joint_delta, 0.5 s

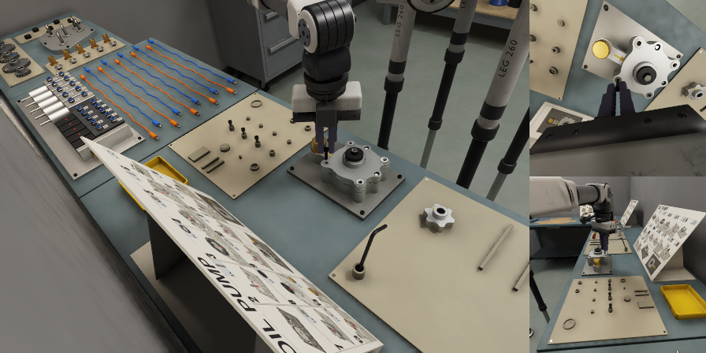R joints 44 96 -84 124 -81 92 -152, 617 129 96, 0 0 -100, -79 61 0, 9. Torso joints 567. Base. Camera 923 521 527, -28 -65 -71, -85 51 -13

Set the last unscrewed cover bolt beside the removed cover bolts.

R536500491497495493575497 T509
